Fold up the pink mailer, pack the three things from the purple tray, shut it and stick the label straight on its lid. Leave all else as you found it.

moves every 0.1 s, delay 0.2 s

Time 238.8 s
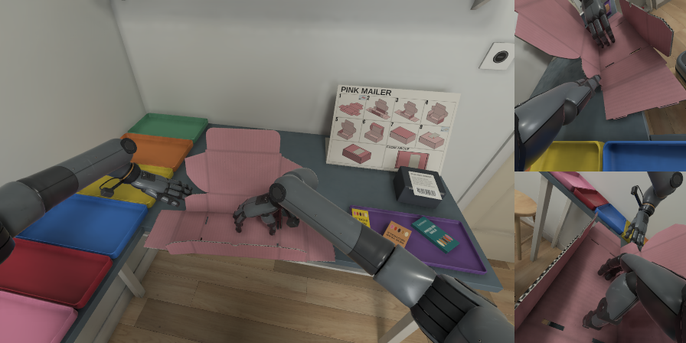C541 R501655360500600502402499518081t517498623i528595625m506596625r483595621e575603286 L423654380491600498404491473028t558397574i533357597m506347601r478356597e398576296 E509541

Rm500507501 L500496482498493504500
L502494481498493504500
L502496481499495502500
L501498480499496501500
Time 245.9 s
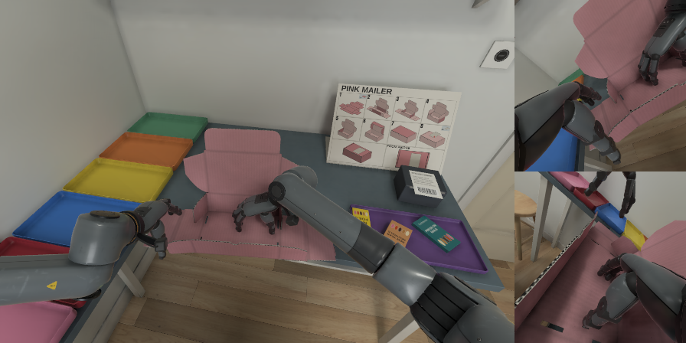C541 R501654360500600501402500519080t517498624i528593625m506595624r483595621e575603286 L446633342506599513495513401091t517506623i529398624m506397624r482398621e378550263 E509541

L501523503t500494500i499513500m500512500r501512500
L500524502t500499499i499512500m500512500r501512500
L500522502t500500498i499505500m500511500r500505500
L500519502t500495499i500504500m500505500r500505500e501513502
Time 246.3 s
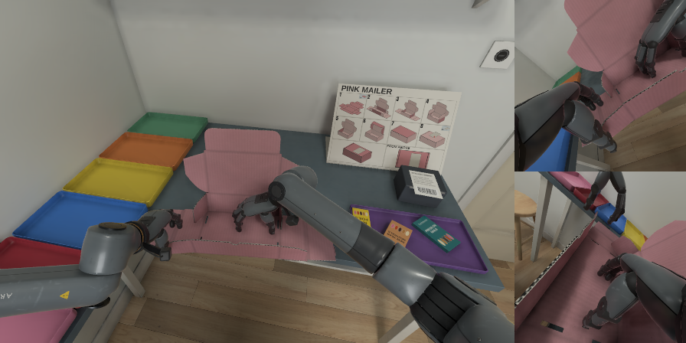C541 R501654360500600501402500519080t517498624i528593625m506595624r483595621e575603286 L446642342506599513495513401063t517494625i527416625m506413624r484414621e378560263 E509541

L497512506500499499500t500490500m500503500r500504500
L494505513500498498500t500496500i500505500
L493502516500496497500i500501500r500501500
L494501517500496497500t500497500m500501500r500501500
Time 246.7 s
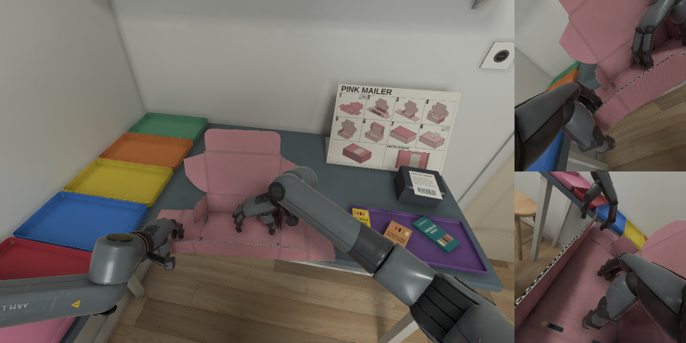C541 R501655360500600501402500519080t517498624i528593625m506595624r483595621e575603286 L445649343507599513496513401051t517489624i526421625m506420625r484420621e378565264 E509541

L496501517500495497500t500490499i500504499m500503499
L498501518500494496500t501481498i499509499m500505499
L499500519500492496500t500499500i500499500m500499500
L501499520500491495500m500498501
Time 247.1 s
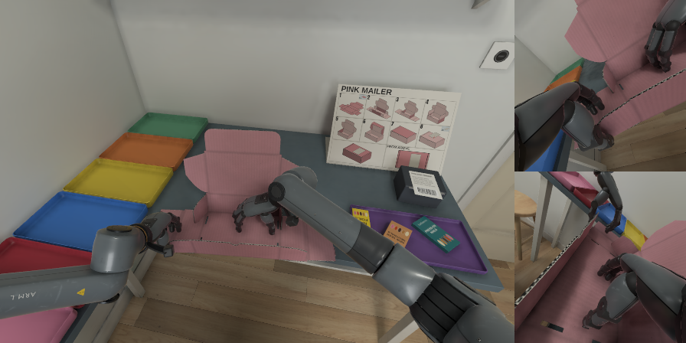C541 R501655360500600501402500519080t517498624i528593625m506595624r483595621e575603286 L443649350511598514504513401044t517484624i526425624m506423624r485422621e379567265 E509541

L504499519501491495500t499509501
L506500517502491494500
L508501515502490494500t500502500
L510501513502490495500
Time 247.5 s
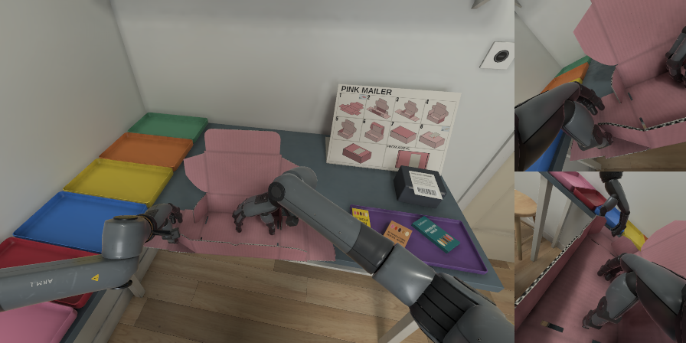C541 R501655360500600501402500519080t517498624i528593625m506595624r483595621e575603286 L444648357516597517518514403048t516486624i526422624m506421625r485422621e381574268 E509541

L511502511502492496500t501500500
L512502508502493496500t502499500
L512501506501494497500t502498500
L511501504501494497500t502497499
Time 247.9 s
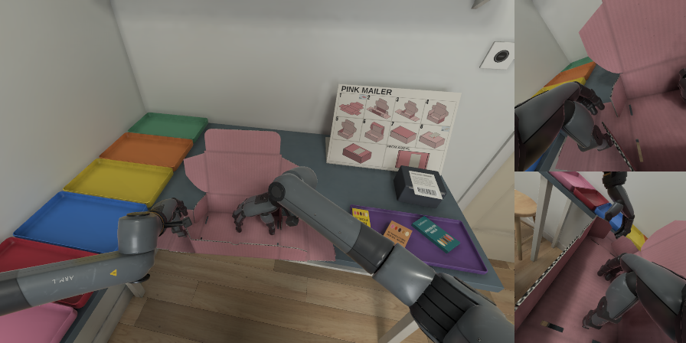C541 R501655360500600501402500519080t517498624i528593625m506595624r483595621e575603286 L449648362521595522532515406050t516488624i526422624m506421625r485422621e384582270 E509541

L507502503
Lt501497500
hold
hold
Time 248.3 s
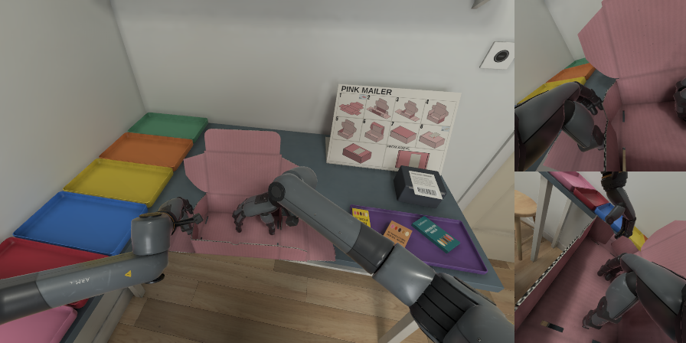C541 R501655360500600501402500519080t517498624i528593625m506595624r483595621e575603286 L453648363523594525538515409047t517485623i526422624m506421625r485422621e386585271 E509541

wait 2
Lt501500500
L501502502
hold
L500502502
Lt500501500
hold
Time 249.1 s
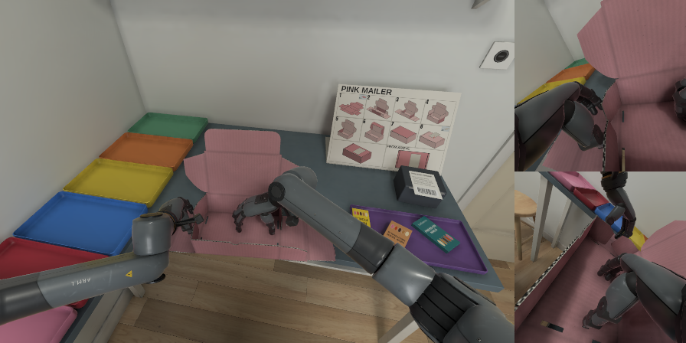C541 R501655360500600501402500519080t517498624i528593625m506595624r483595621e575603286 L453648363523594525538515409046t517484624i526422624m506421625r485422621e386586271 E509541

L493500501499502502500e496490500
L484498500499504505500e492481498
L480498497499506506500t500501500
L480500494499508507500
L479501491500509507500
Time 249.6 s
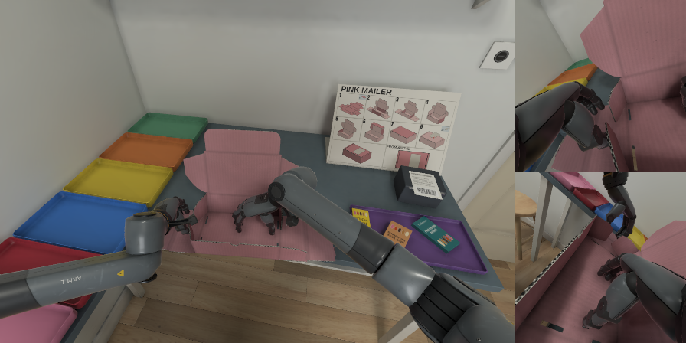C541 R501655360500600501402500519080t517498624i528593625m506595624r483595621e575603286 L447647361519595523532517407047t517485623i526422624m506421625r485422621e383579269 E509541

L478502488500509507500
L481503484501510507500
L485502481503510506500
L489502478504509504500
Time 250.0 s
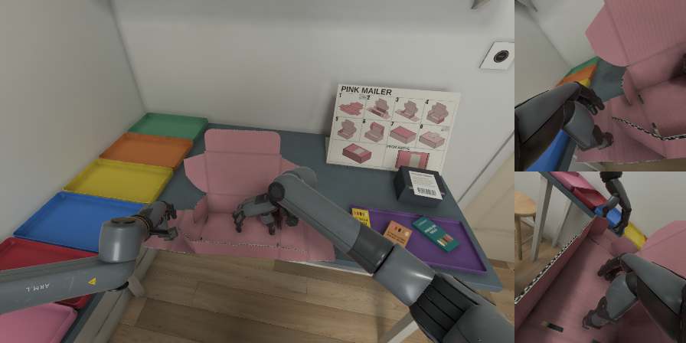C541 R501655360500600501402500519080t517498624i528593625m506595624r483595621e575603286 L438647355511597522516520403047t517485623i526422624m506421625r485422621e379569264 E509541

L494503476504508504500
L500504479503508503500
L505504484501507501500
L505504491500504500500
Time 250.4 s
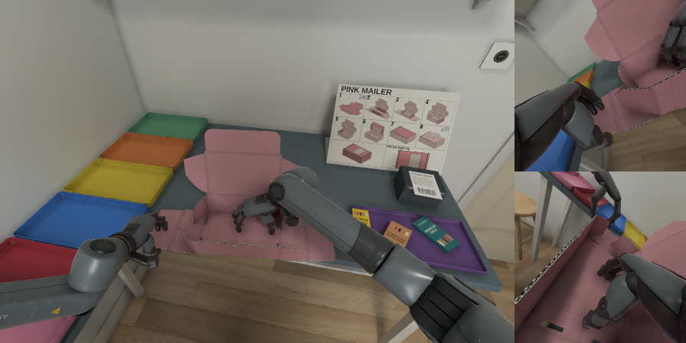C541 R501655360500600501402500519080t517498624i528593625m506595624r483595621e575603286 L435647345508596527502527404047t517485623i526422624m506421625r485422621e377561258 E509541

hold
hold
hold
hold
L506501497500502500500e500499502
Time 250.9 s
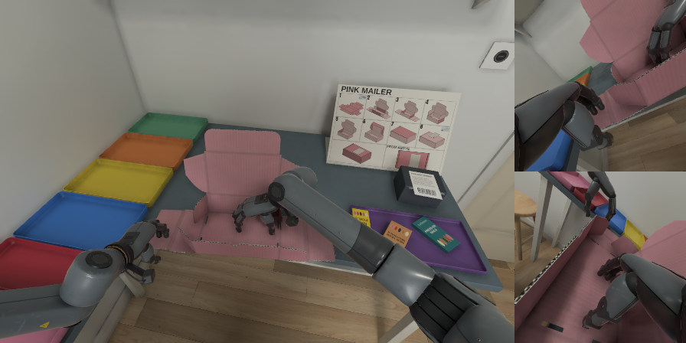C541 R501655360500600501402500519080t517498624i528593625m506595624r483595621e575603286 L437648342509596527499528404047t517485623i526422624m506421625r485422621e376561257 E509541

L513502493501504500500e500501501
Re499500499 L513502498499503500500
L509502505497501499500
L509501509497501499500
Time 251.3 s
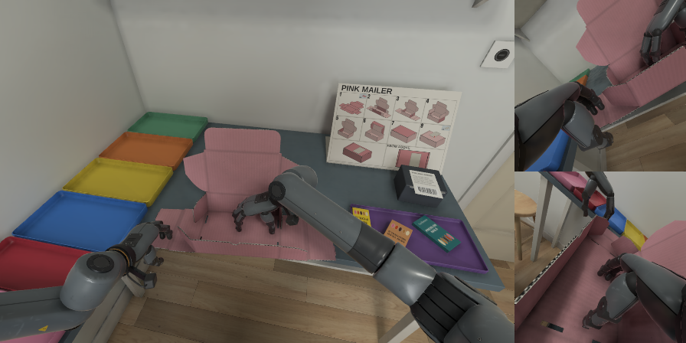C541 R501654360500600501402500519080t517498624i528593625m506595624r483595621e575602287 L441647340510596527495528404047t517485623i526422624m506421625r485422621e377561257 E509541

L510501510496502499500
L511499512495502500500
L511498513493501500500
L512498512492501500500
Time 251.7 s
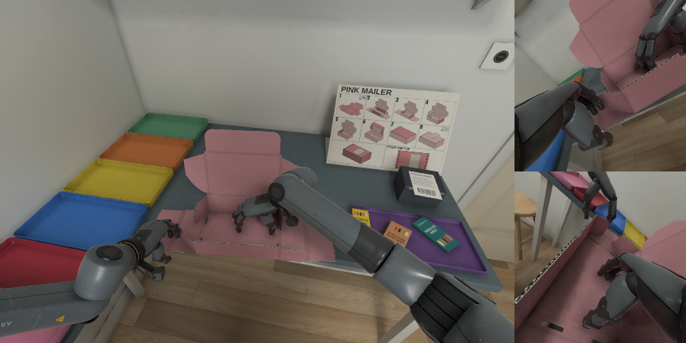C541 R501655360500600501402500519080t517498624i528593625m506595624r483595621e575603286 L445648343512597522493522403047t517485623i526422624m506421625r485422621e377564260 E509541

L514498511492501501500i500499500
L515497509492501502500
L516497507492500503500
L517498505493500504500
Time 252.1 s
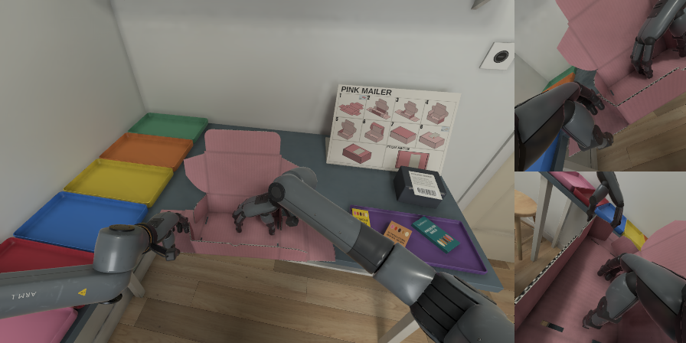C541 R501655360500600501402500519080t517498624i528593625m506595624r483595621e575603286 L451646347511599510492511401047t517485623i526422624m506421625r485422621e379566267 E509541

L518499503494500505500
L517499502495500506500
L517499501497500506500
L515500501i500499501
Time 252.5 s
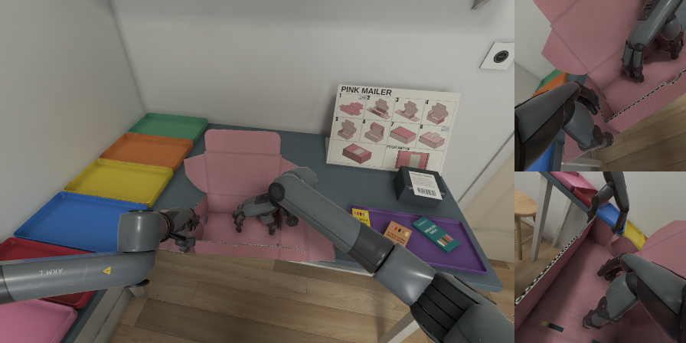C541 R501655360500600501402500519080t517498624i528593625m506595624r483595621e575603286 L458645347504600500491501400047t517485623i526422624m506421625r485422621e382570274 E509541

L513502501499500501500
L512502501
L511502501
L507502502
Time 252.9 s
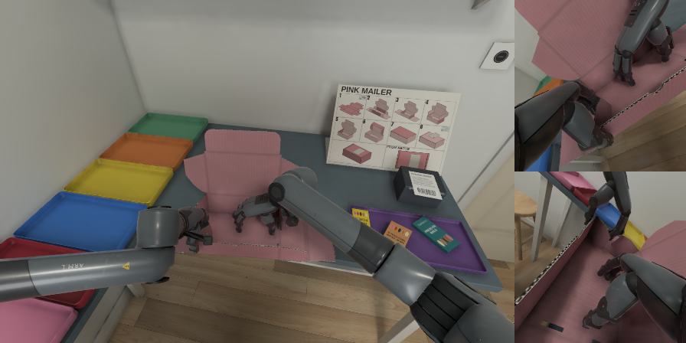C541 R501655360500600501402500519080t517498624i528593625m506595624r483595621e575603286 L464645347500600499492499400048t517485623i526421625m506421625r485422621e385575278 E509541

Li500500499
L500501502
hold
hold
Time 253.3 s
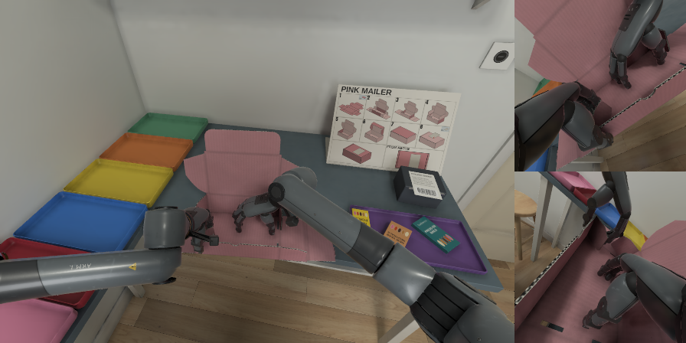C541 R501655360500600501402500518080t517498624i528593625m506595624r483595621e575603286 L466645346500600499492499400048t517485623i526421625m506421625r485422621e386577279 E509541

Li500501500
L501502500t500494500i500500501m500505500r500505500e500497502
L501502495t500489500
L501502494t500494500m500505500r500505500
Lt500496500i500501499m500505500r500505500
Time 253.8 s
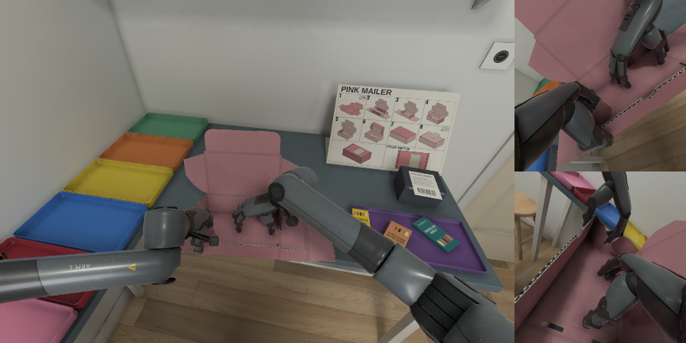C541 R501655360500600501402500519080t517498624i528593625m506595624r483595621e575602286 L466645346500600499491499400045t517483624i527420625m506424625r485424621e386576279 E509541

Li500501499m500502500r500503500
Lt501491498i500506499m500502499
Lt501483496i499510499m500503499
L500501502t501488497i499508499m500502499
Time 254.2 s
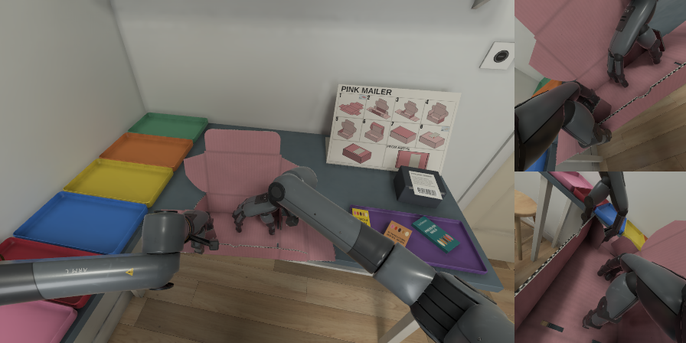C541 R501655360500600501402500519080t517498624i528593625m506595624r483595621e575602286 L466645344501600499492499400037t517478624i527420625m506429625r485429621e386576279 E509541

Lt501490498i499507499m500504499r500502500
Lt500495499i500505499r500504500
Li500504500m500503500
Lt500497500r500503500
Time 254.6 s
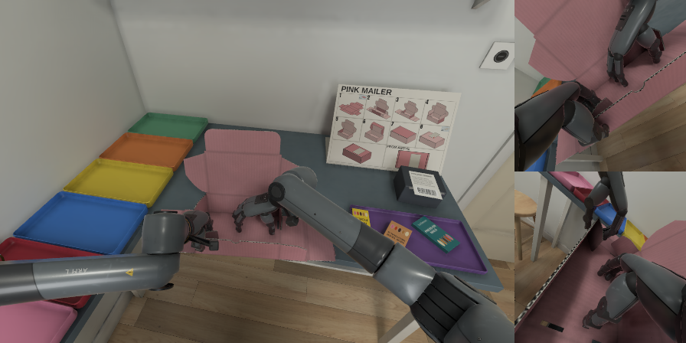C541 R501655360500600501402500519080t517498624i528593625m506595624r483595621e575602286 L466645344500600499492499400022t517468622i526428624m506432623r485430621e386576278 E509541

Lt500498500i500501500r500502500
L500500503r500502500
Lt500499500r500502500
Lt500501500i500499500
hold
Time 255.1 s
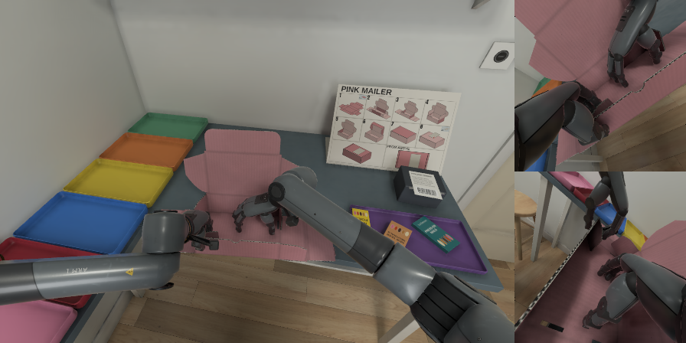C541 R501655360500600501402500519080t517498624i528593625m506595624r483595621e575602286 L466645344501600499492499400021t517469623i526430624m506434624r486435621e386575279 E509541

L500501502
hold
hold
L497502501500496500500m500500501
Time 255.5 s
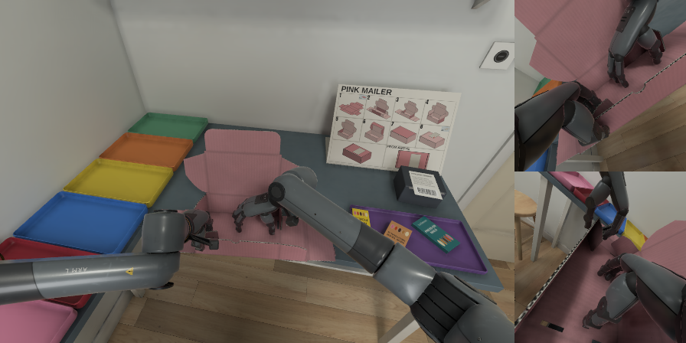C541 R501655360500600501402500519080t517498624i528593625m506595624r483595621e575602286 L466645344501600499492499400023t517471623i526428624m506434624r486436621e386575279 E509541

L494502500500493500500
L492502500499491500500t499500500
L491503501499490501500
L491503501500490501500
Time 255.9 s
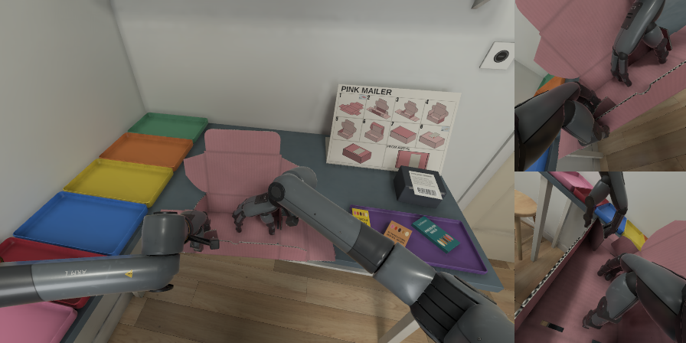C541 R501655360500600501402500519080t517498624i528593625m506595624r483595621e575602286 L464645344501600499501499400023t517471623i526428624m506434624r486436621e385576278 E509541

L490502502500490500500t500501501i500500501
L489502502499490500500
L488502503499491500500
L488502503500492500500t501502500i500501500m500498500r500496500
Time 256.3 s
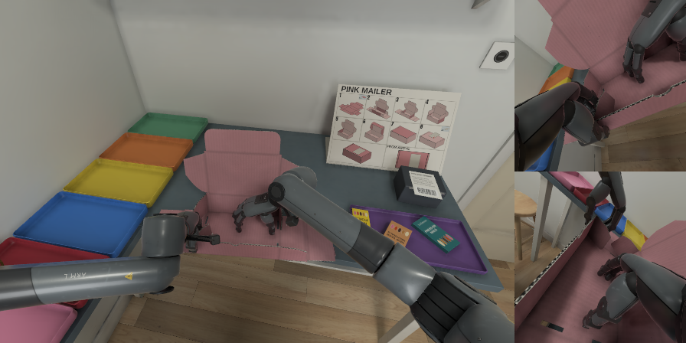C541 R501655360500600501402500519080t517498624i528593625m506595624r483595621e575602286 L460645344500600499516499401025t516472624i526427625m506434624r486436621e385577277 E509541

L487502503500494500500t501503500i500504500m500497500
L486502503501497501500
L487502502m500499500
L488503501502500500500r500499500
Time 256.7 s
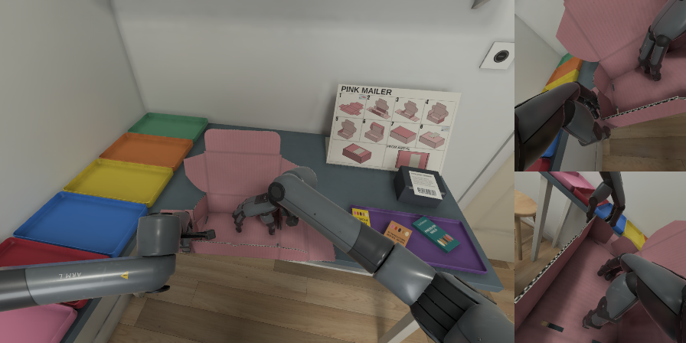C541 R501655360500600501402500519080t517498624i528593625m506595624r483595621e575602286 L454645344500600500525500403027t517474624i526430625m506432624r486432621e384575275 E509541

L487503501502501500500
L488502500502501501500
L489502499502501501500
L490502499502501501500
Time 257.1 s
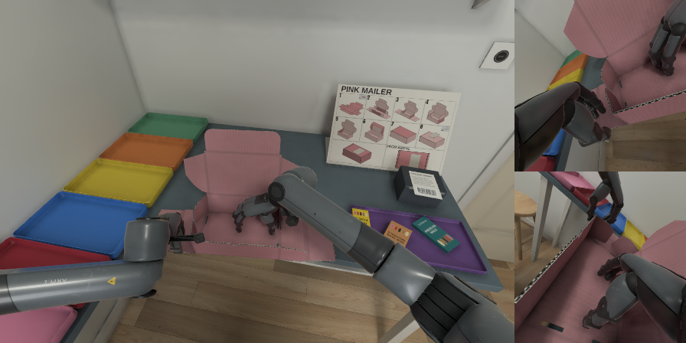C541 R501655360500600501402500519080t517498624i528593625m506595624r483595621e575602286 L449646343499600503524503403027t517475624i525431625m506431625r485431621e382572271 E509541

L492502499
L495501500501501500500
hold
hold
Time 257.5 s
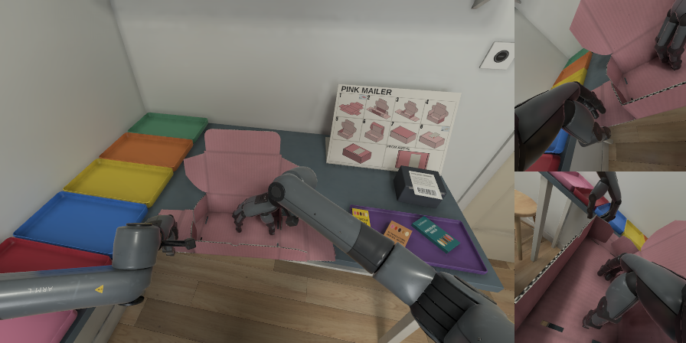C541 R501655360500600501402500519080t517498624i528593625m506595624r483595621e575602286 L445646342499600506523506403027t517475624i525431625m506431625r485431621e380568269 E509541

hold
Lt500502500i500497500m500499500
Lt499516502i502480500m500489501r500496501
Lt499539497i504464495m500468498r498483501
Lt500552488i505450486m500451490r496461496
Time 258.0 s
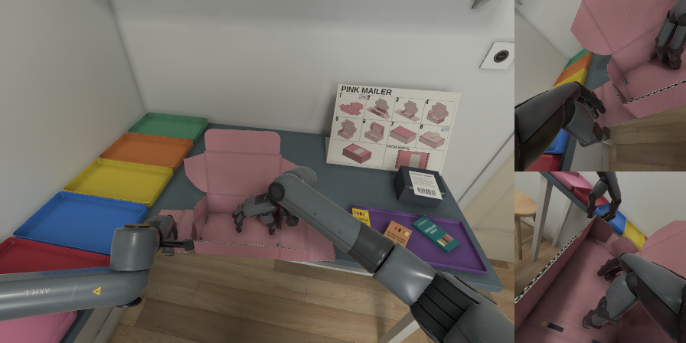C541 R501655360500600501402500519080t517498624i528593625m506595624r483595621e575602286 L445646342499600506522507403034t517478624i526426625m506429625r485430621e380568269 E509541

Lt501545482i505457482m500455486r495448485
Lt501528485m500467485r496459485
L500502502t500515490i501489492m500483490r498478488
Lr499490493
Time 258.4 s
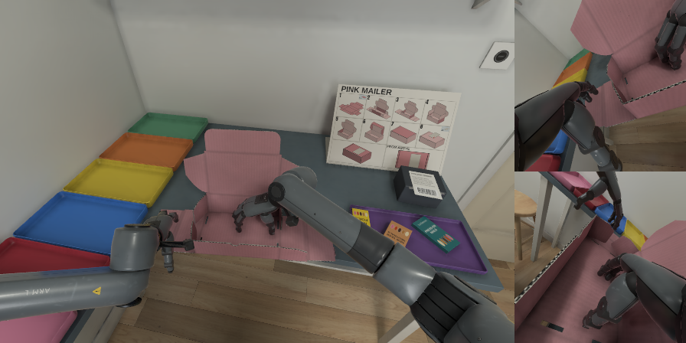C541 R501655360500600501402500519080t517498624i528593625m506595624r483595621e575602286 L445646342499600506522507403096t518522617i531373609m506377613r481380611e380568269 E509541

hold
hold
Lt500503497
hold
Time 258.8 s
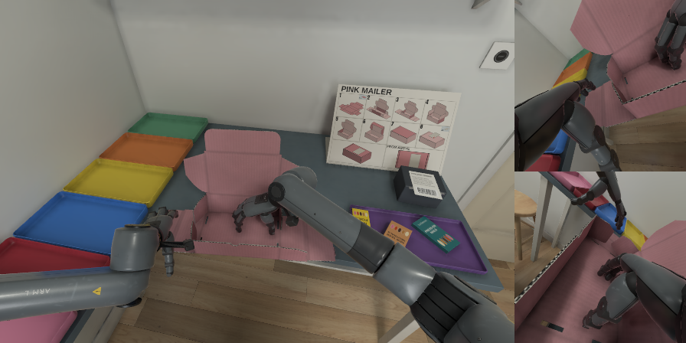C541 R501655360500600501402500519080t517498624i528593625m506595624r483595621e575602286 L445646342499600506522507403096t517536607i532370606m506369608r480370604e380568269 E509541

L499502501t500501499
L496505495502500500500
L493509487505501501500
L491513481507502502500e495494487
L491515479508503502500
L491517479508503501500
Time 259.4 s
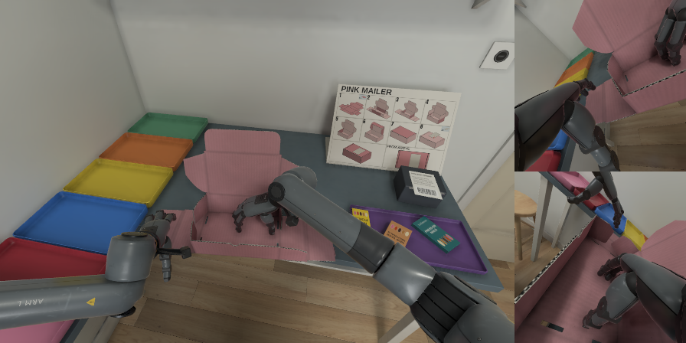C541 R501655360500600501402500518080t517498624i528593625m506595624r483595621e575602286 L443648338498599512521512403096t517537606i532370606m506369608r480370604e379567265 E509541

L490520479508503501500
L490522478509504502500
L490523477509504502500
L490526479509504501500
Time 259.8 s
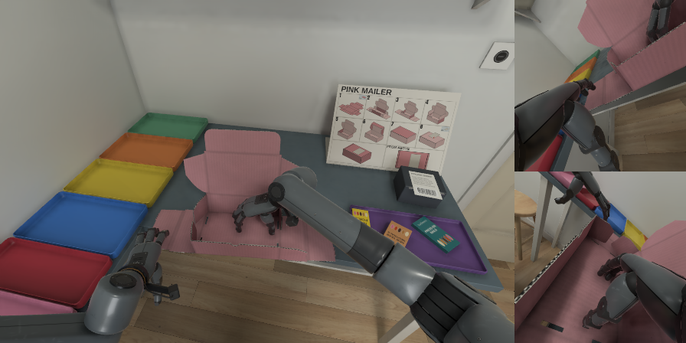C541 R501655360500600501402500519080t517498624i528593625m506595624r483595621e575602286 L439655328496597525516526405096t517537606i532370606m506369608r480370604e377568258 E509541

L491529485509504501500
L493532492508503501500
L495533499505503500500
L496531504503503500500e507521502
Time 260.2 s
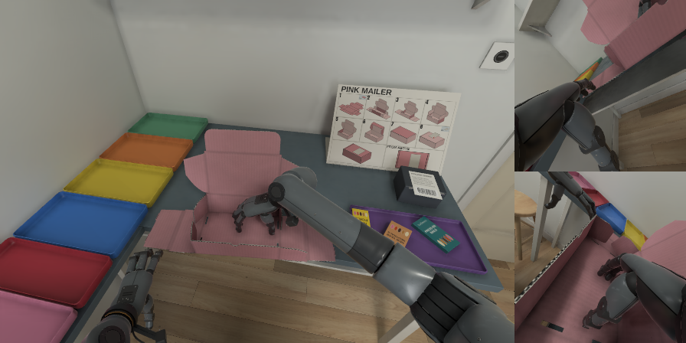C541 R501655360500600501402500519080t517498624i528593625m506595624r483595621e575602286 L435667319495592539510539409096t517537606i532370606m506369608r480370604e378577253 E509541

L497527508502502500500
L499521517501502500500
L500515524500502500500
L501507526
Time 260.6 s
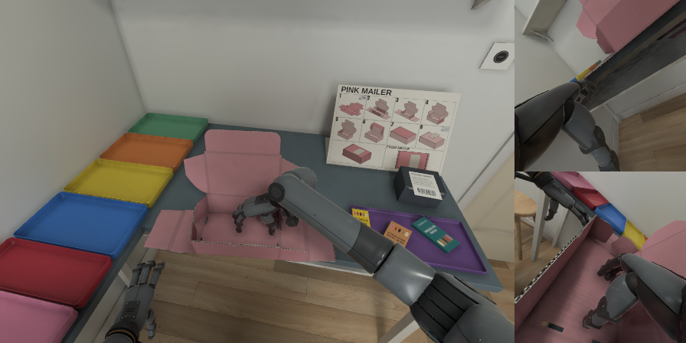C541 R501655360500600501402500519080t517498624i528593625m506595624r483595621e575603286 L433680321497590544506545411096t517537606i532370606m506369608r480370604e381586254 E509541

L501501523
L499494515497501500500
L494487506495501500500
L492483501494502499500
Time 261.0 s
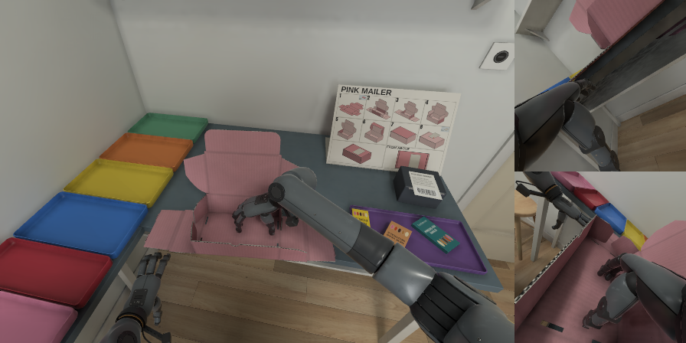C541 R501655360500600501402500519080t517498624i528593625m506595624r483595621e575603286 L433682331498590544505544410096t517537606i532370606m506369608r480370604e382587257 E509541

L491482500493502499500
L491478502492504500500
L492475502490505501500
L493473502489506500500
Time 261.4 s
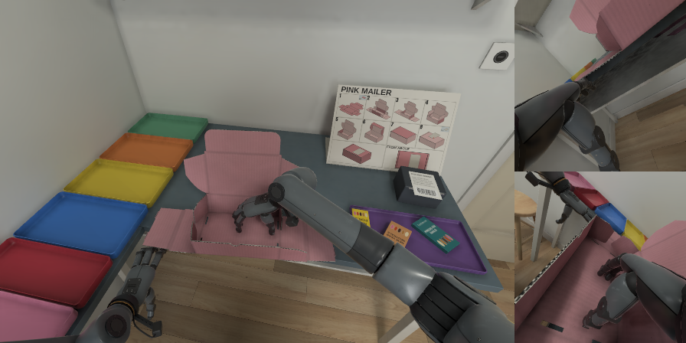C541 R501655360500600501402500519080t517498624i528593625m506595624r483595621e575603286 L430674330499594535502535407096t517537606i532370606m506369608r480370604e378574257 E509541

L494471503489507500500m500500499
L494472504489508501500
L494475504489509501500
L496477505490509501500
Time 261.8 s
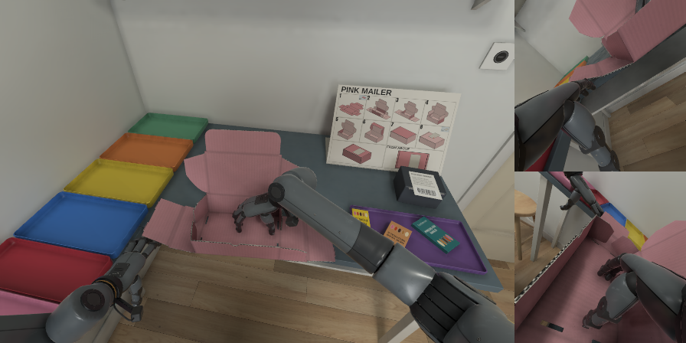C541 R501655360500600501402500519080t517498624i528593625m506595624r483595621e575603286 L427661330501598520492520402096t517537606i532370606m506370608r480370604e377554259 E509541

L499478505491508502500i500499499
L501480506492507502500
L500483506493506501500
L500489505496504500500i500498498
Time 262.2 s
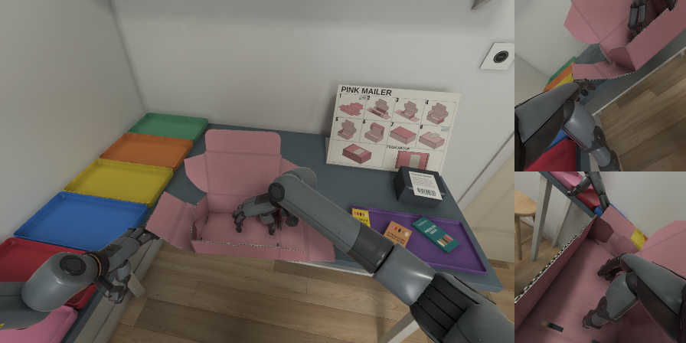C541 R501655360500600501402500519079t517498624i528593625m506595624r483595621e575603286 L426651330501600506479506402096t517537606i532372607m506369607r480370604e379541259 E509541

hold
Li500498499
hold
hold
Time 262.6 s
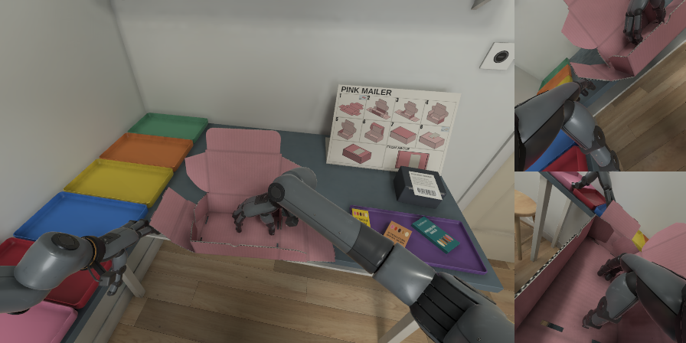C541 R501655360500600501402500519079t517498624i528593625m506595624r483595621e575603286 L426647331501600501475501403096t517537606i532370606m506369607r480370604e380537259 E509541

hold
hold
L501502502
Li500501500
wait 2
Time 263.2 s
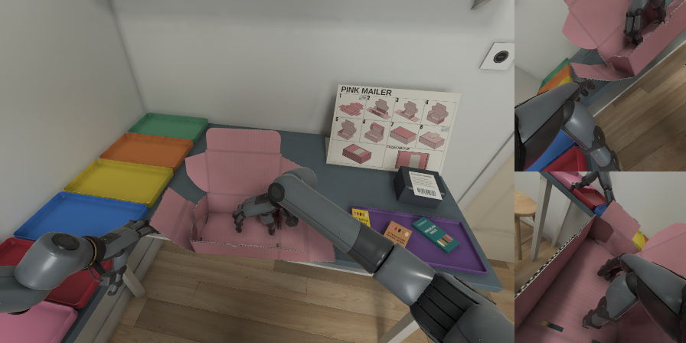C541 R501655360500600501402500519079t517498624i528593625m506595624r483595621e575603286 L426647331501600501475501403096t517537606i532369606m506369607r480370604e380538259 E509541

L501495503498504501500
L502489504496508502500
L503486505495509502500
L503487506495509502500
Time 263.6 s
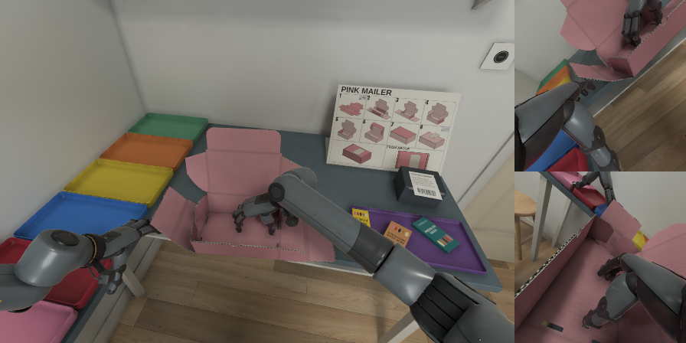C541 R501655360500600501402500519079t517498624i528593625m506595624r483595621e575603286 L426645331499600498469498405096t517537606i532370606m506369607r480370604e381536259 E509541

L503487507495509502500
L503487508495510503500
L503488509496511503500e506491505
L504490509496512502500
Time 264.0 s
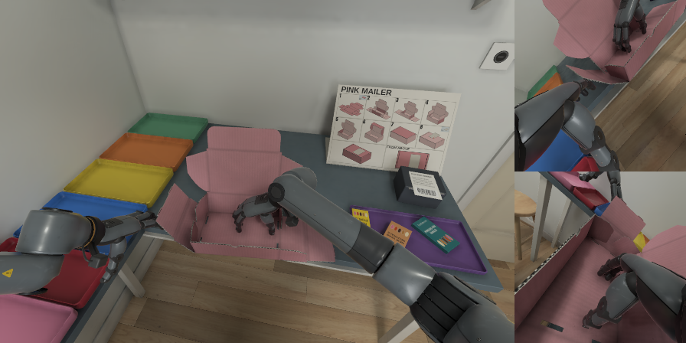C541 R501655360500600501402500519079t517498624i528593625m506595624r483595621e575603286 L427638333496600491456490411096t517537606i532370606m506369607r480370604e383530260 E509541

L504491510497513502500
L503493510498513502500i500499500
L504492512499513501500
L504492512499514501500
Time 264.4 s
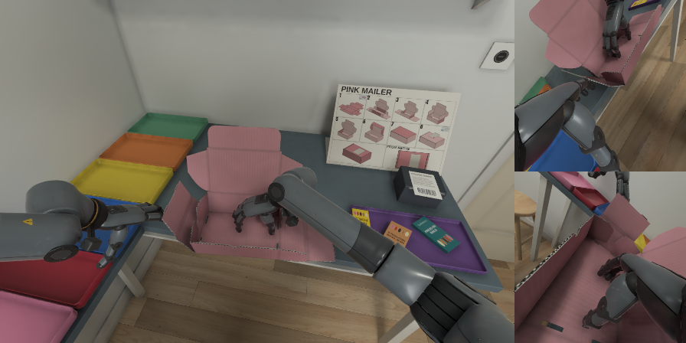C541 R501655360500600501402500519079t517498624i528593625m506595624r483595621e575602286 L429634336491599489441485421096t517537606i532370606m506369607r480370604e384530262 E509541

L504493513499515501500
L504495513499515500500
L504497513499514499500
L504498513500514498500
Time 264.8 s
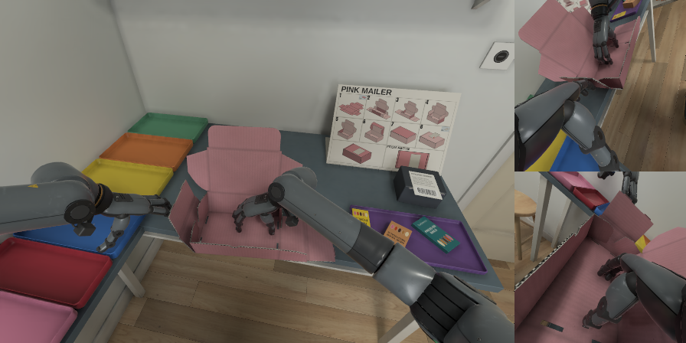C541 R501655360500600501402500519079t517498624i528593625m506595624r483595621e575603286 L430630341488599490425484436096t517537606i532370607m506369607r480370604e379542261 E509541

L504499514501514497500
L504499515502514497500
Rt500506501 L504500514502514498500
L504500514501513498500
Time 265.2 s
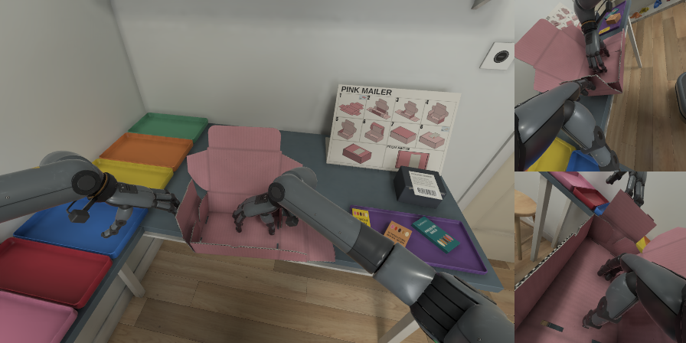C541 R501655360500600501402500519079t517498624i528593625m506595624r483595621e575603286 L432629346490599494412488454096t517537606i532370607m506369607r480370604e378556263 E509541

L505500514501513497500i500499499
L506501515501512496500
Rt500507501 L507504514501511495500
Ri500497500m500498501 L507505513501510493500
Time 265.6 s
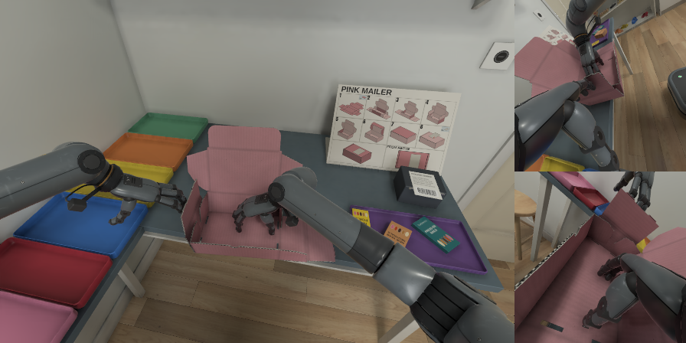C541 R501655360500600501402500519079t517498624i528593625m506595624r483595621e575602286 L434629352494600498404493472096t517537606i532371607m506369607r480370604e380566269 E509541

Rt500508501 L507504513500510493500i500499498
L507504513500510494500i500498498
L507504512501509494500
Rt500507501 L508504511501508494500
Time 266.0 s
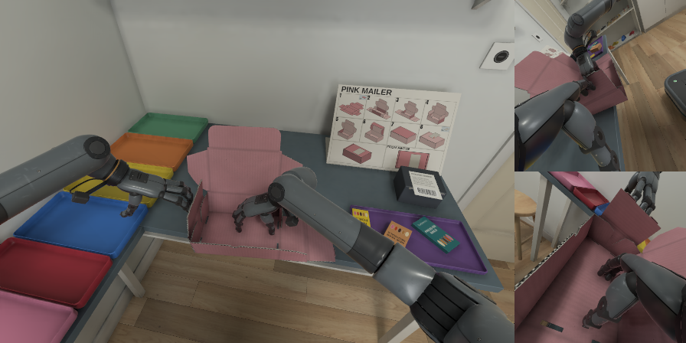C541 R501655360500600501402500519079t517498624i528593625m506595624r483595621e575603286 L437630357503600499401503488096t517537606i532371606m506369607r480370604e384575275 E509541

Rt500506501i500498501m500499501 L507504510500508495500
Ri500498500 L507504509500507495500
L505503507
Rt500507500
